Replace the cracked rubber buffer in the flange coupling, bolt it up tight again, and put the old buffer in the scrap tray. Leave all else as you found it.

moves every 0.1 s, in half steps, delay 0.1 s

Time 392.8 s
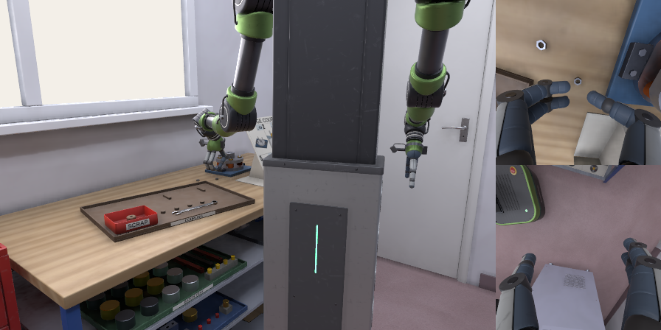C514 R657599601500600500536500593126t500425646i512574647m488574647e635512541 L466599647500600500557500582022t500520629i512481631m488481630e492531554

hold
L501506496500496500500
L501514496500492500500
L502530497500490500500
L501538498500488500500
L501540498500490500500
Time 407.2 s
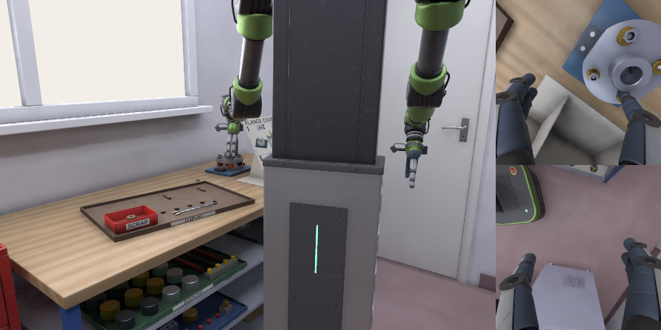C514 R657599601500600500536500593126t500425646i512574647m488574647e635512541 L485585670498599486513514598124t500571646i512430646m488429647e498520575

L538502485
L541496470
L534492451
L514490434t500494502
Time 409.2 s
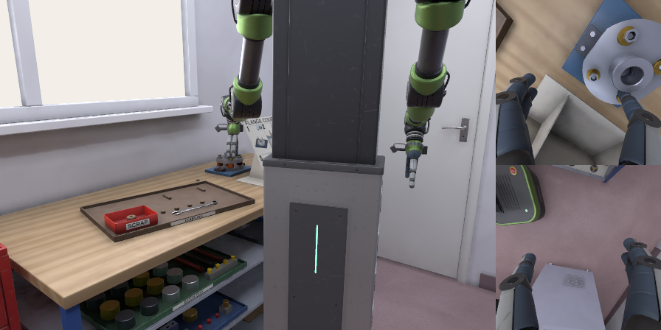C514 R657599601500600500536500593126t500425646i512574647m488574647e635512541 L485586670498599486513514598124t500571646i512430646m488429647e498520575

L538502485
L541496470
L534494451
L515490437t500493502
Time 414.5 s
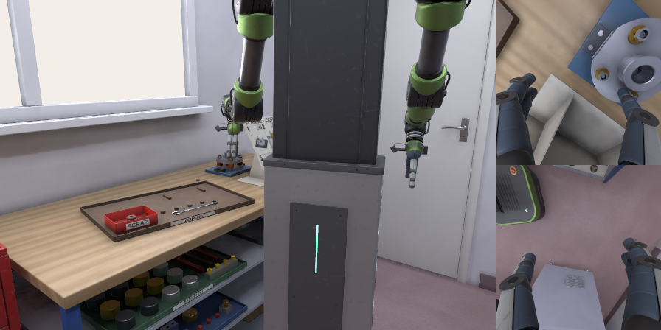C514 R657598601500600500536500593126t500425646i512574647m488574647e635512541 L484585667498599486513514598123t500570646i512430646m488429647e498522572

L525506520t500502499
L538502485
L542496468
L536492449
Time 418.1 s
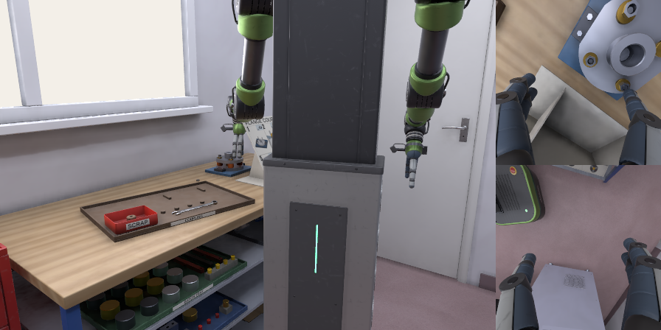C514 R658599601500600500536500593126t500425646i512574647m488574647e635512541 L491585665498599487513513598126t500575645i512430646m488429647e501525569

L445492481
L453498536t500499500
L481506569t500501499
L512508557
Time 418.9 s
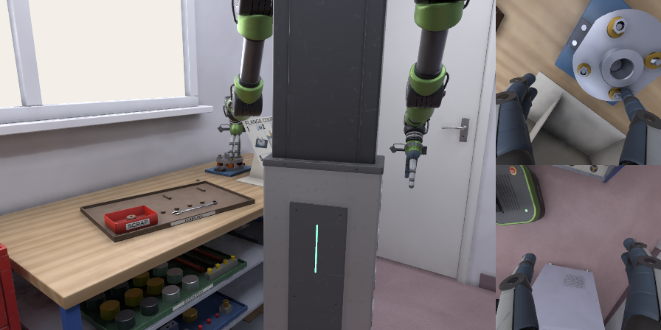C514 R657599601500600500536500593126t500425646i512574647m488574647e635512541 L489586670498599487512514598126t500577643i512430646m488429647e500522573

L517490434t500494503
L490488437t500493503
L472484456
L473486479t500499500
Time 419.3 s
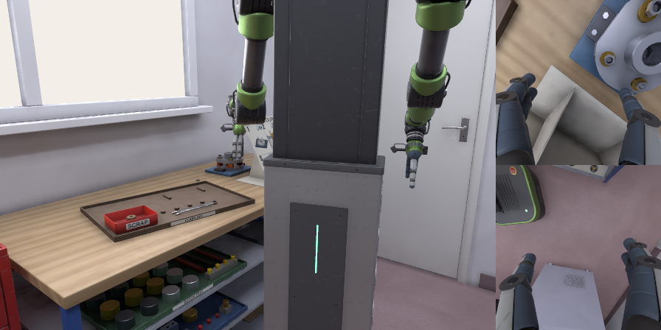C514 R658599601500600500536500593126t500425646i512574647m488574647e635512541 L489584660498599487512513598124t500571646i512430646m488429647e501527564

L484494489t500501500
L493496495
hold
hold
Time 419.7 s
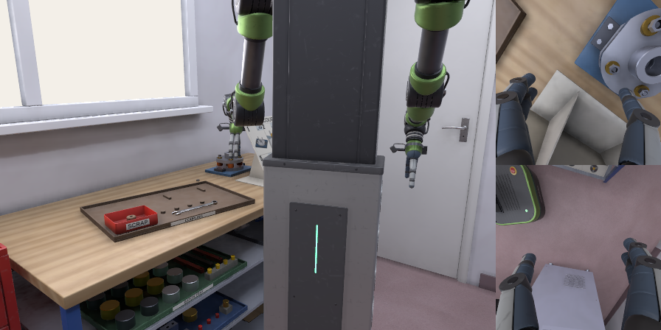C514 R657599601500600500536500593126t500425646i512574647m488574647e635512541 L487583659498599486512514598125t500572646i512430646m488429647e500528564

hold
hold
hold
hold
L486494492503502500500
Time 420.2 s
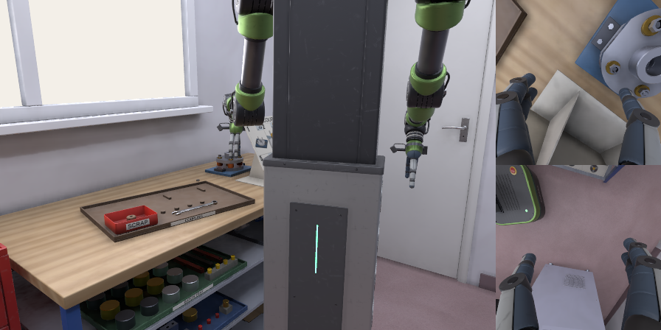C514 R657599601500600500536500593126t500425646i512574647m488574647e635512541 L487583659498599486512514598125t500572646i512430646m488429647e500528564

L468492487506502499500
L435488481511502498500
L410486479517504497500
L397492479518504498500
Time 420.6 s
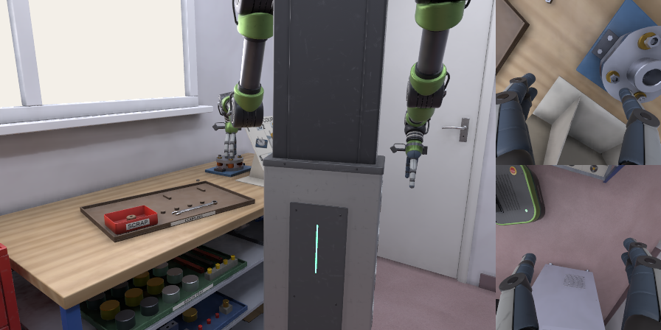C514 R658599601500600500536500593126t500425646i512574647m488574647e635512541 L478582657499600491514509599125t500572646i512430646m488429647e498529560

L399500483517504497500
L422512489511504498500
L450520494507502500500
L478522497
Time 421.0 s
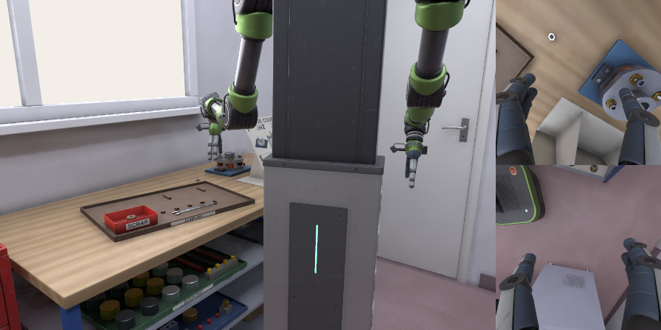C514 R657599601500600500536500593126t500425646i512574647m488574647e635512541 L464584656500600499516501599125t500572646i512430646m488429647e493530558

L492516497
hold
hold
hold
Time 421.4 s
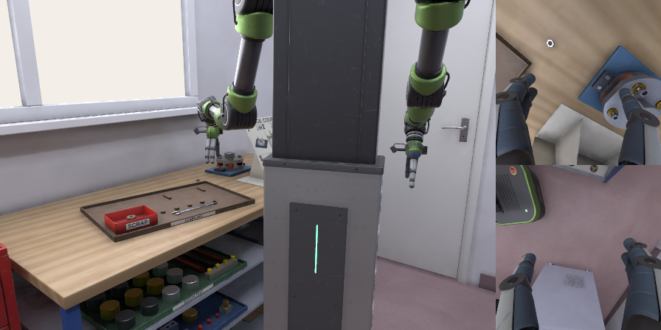C514 R657599601500600500536500593126t500425646i512574647m488574647e635512541 L463586656500600500516500599125t500572646i512430646m488429647e492530557

hold
L501498498
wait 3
L488498511
L477498530
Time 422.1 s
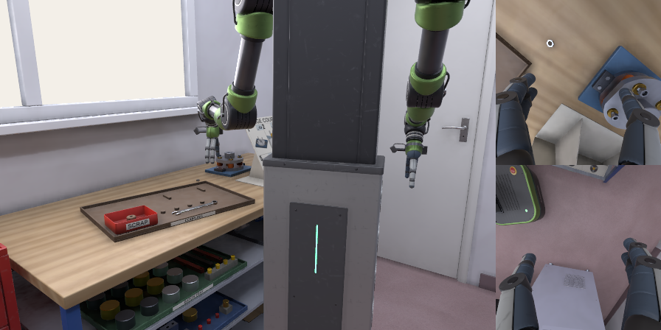C514 R657599601500600500536500593126t500425646i512574647m488574647e635512541 L463586656500600500516500599125t500572646i512430646m488429647e492530558

L484504562
L503508580
L520510558
L529506518
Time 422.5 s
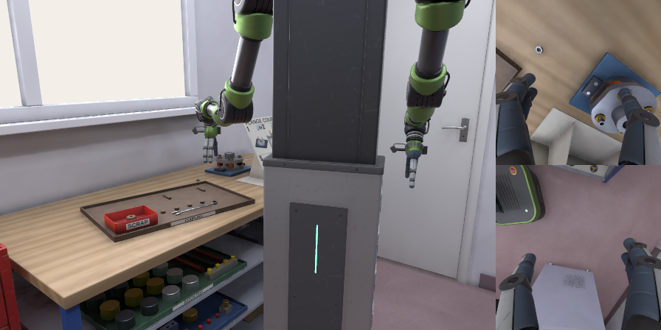C514 R657599601500600500536500593126t500425646i512574647m488574647e635512541 L461587666500600500516500599125t500572646i512430646m488429647e489523569

L538502485
L542496468
L530492450
L510490436t500495501
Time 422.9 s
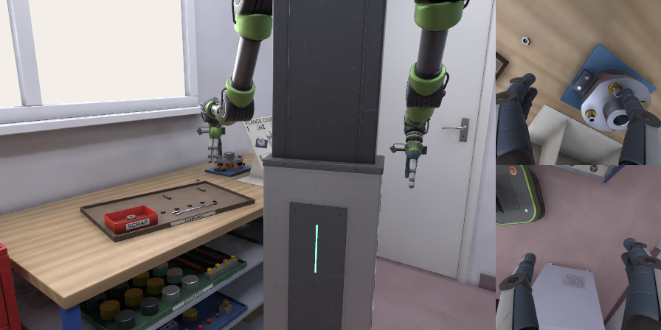C514 R657599601500600500536500593126t500425646i512574647m488574647e635512541 L467588666500600500516500599126t500577644i512430646m488429647e493526565

L469490449t500493502
L442492482t500497501
L452500534t500501500
L484508569t500501500
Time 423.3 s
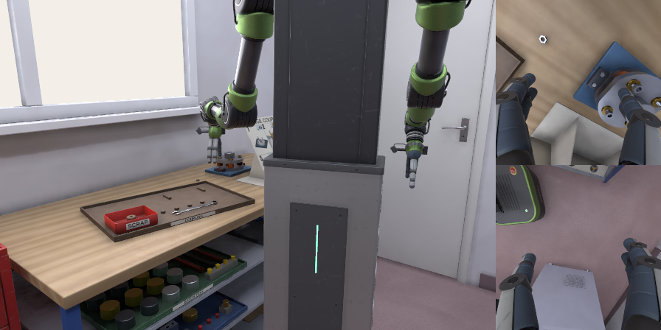C514 R657598600500600500536500593126t500425646i512574647m488574647e635512541 L461586660500600500516500599124t500571646i512430646m488429647e490527562

L514508556
L529506518500500500500
L539500483
L542496468
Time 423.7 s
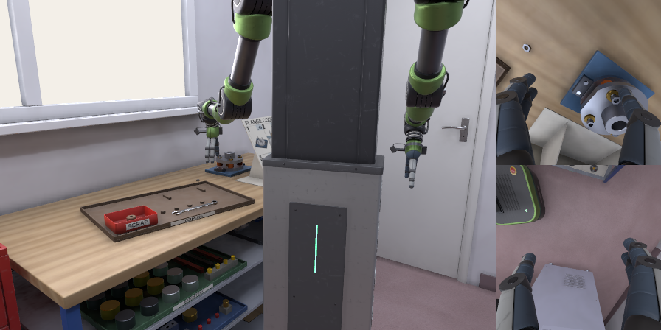C514 R657599601500600499536501593126t500425646i512574647m488574647e635512541 L463588668500600500516500599126t500573645i512430646m488429647e490524568

L533492450
L510490436t500494502
L469490449t500493502
L443492484t500496501
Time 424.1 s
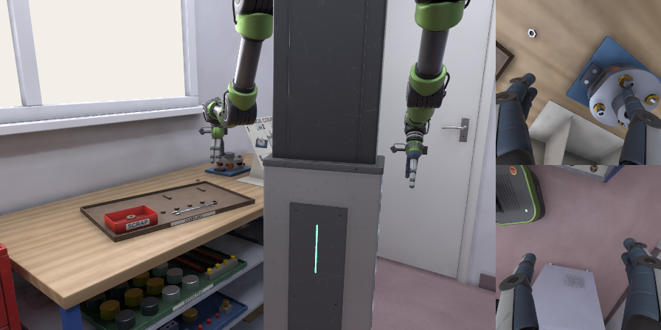C514 R658599601500600500536500593126t500425646i512574647m488574647e635512541 L466587659500600500516500599125t500572645i512430646m488429647e493529560

L453500536t500499500
L485508570t500501500
L514508556
L529506518t500501500
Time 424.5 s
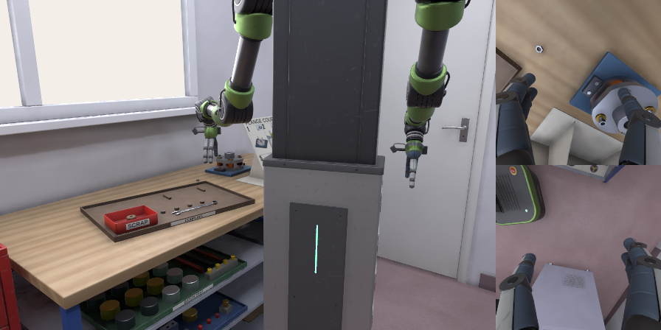C514 R657599601500600500536500593126t500425646i512574647m488574647e635512542 L461588667500600499516500599124t500571646i512430646m488429647e489523569

L539500483t500501500
L542496468
L533492450
L510490436t500494502
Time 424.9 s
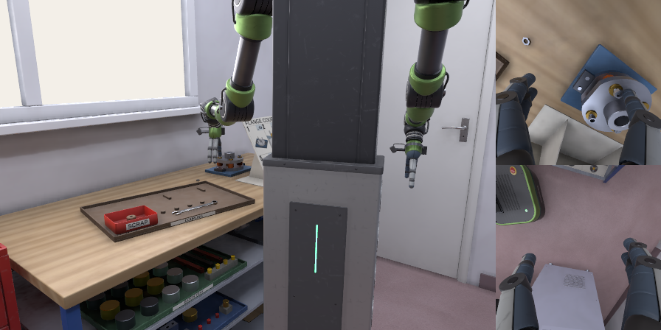C514 R657599601500600500536500593126t500425646i512574647m488574647e635512541 L466588665500600500516500599126t500577643i512430646m488429647e492526564

L471490451t500492503
L443492484t500496501
L453500536t500499500
L484508569t500501500
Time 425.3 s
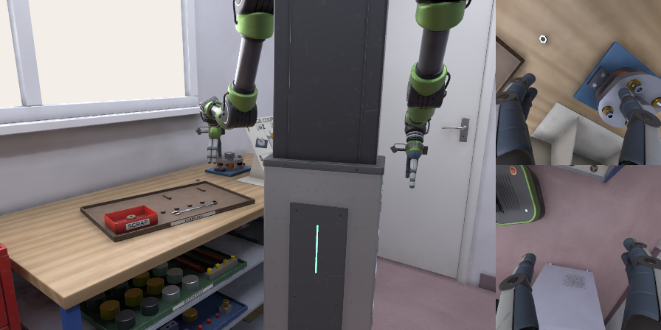C514 R658599600500600500536500593126t500425646i512574647m488574647e635512541 L462587659500600500516500599124t500570646i512430646m488429647e490527562

L514508556
L529506518t500501500
L539500483
L542496468
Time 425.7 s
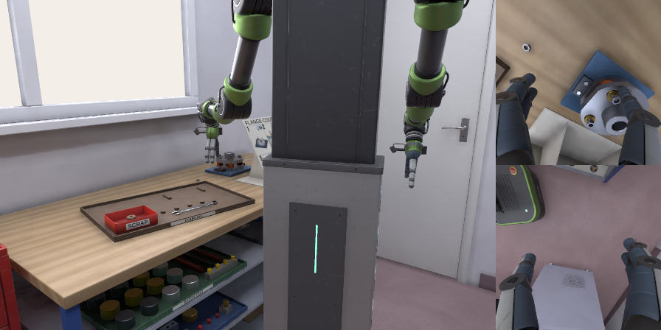C514 R657599601500600499536501593126t500425646i512574647m488574647e635512541 L463588667500600500516500599126t500573645i512430646m488429647e490524568

L533492450
L510490436t500494502
L471490451t500492503
L443492484
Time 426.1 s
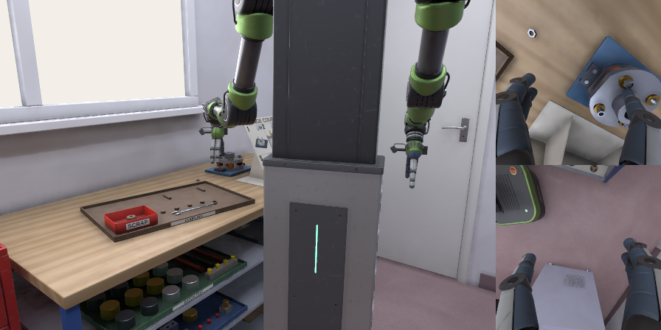C514 R658599601500600500536500593126t500425646i512574647m488574647e635512541 L467587660500600500516500599126t500573645i512430646m488429647e493529560

L453500536t500499500
L484508569t500501499
L514510556
L529506518
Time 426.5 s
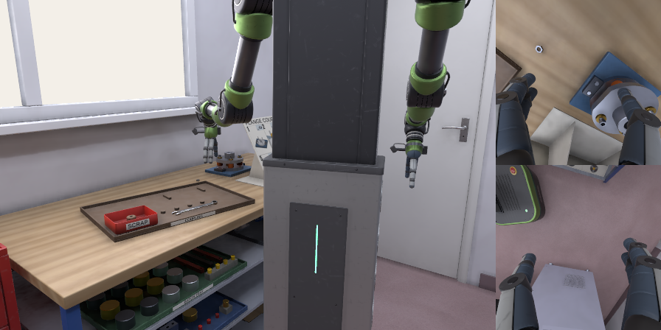C514 R657598601500600500536500593126t500425646i512574647m488574647e635512542 L461588666500600500516500599124t500570646i512430646m488429647e489523569

L539502483t500501500
L542496468
L533492450
L511490435t500494503
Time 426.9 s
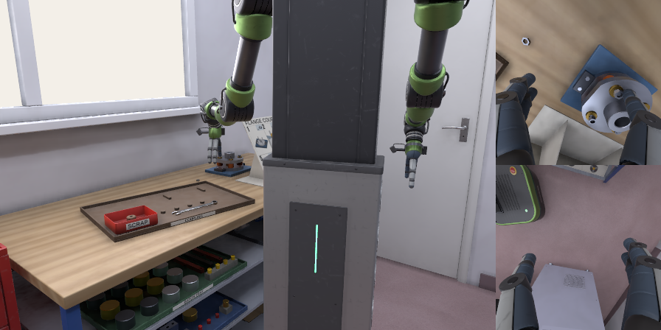C514 R657599601500600500536500593126t500425646i512574647m488574647e635512541 L466588665500600500516500599126t500578643i512430646m488429647e492526564

L471490451t500492503
L444492483
L453500536t500499500
L484508569t500501500
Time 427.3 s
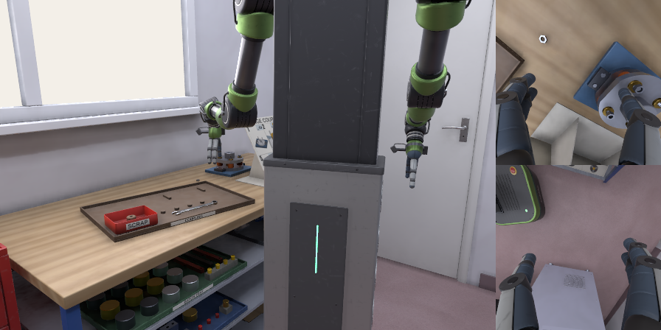C514 R658599600500600500536500593126t500425646i512574647m488574647e635512541 L462587659500600500516500599123t500570646i512430646m488429647e490527562

L513508558
L528506519t500501500
L539500483
L543496467
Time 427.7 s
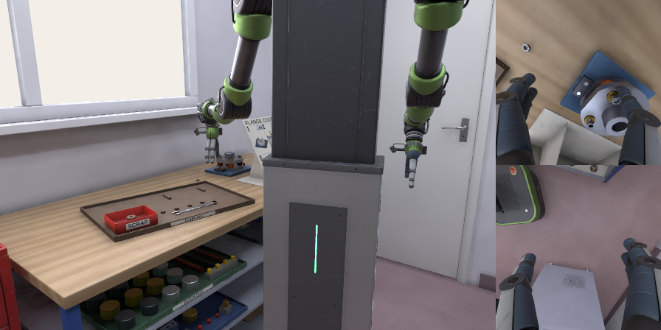C514 R657599601500600499536501593126t500425646i512574647m488574647e635512541 L463589668500600500516500599126t500573645i512430646m488429647e490524568

L534492448
L510492436t500494502
L471490451t500492503
L443492484t500496501
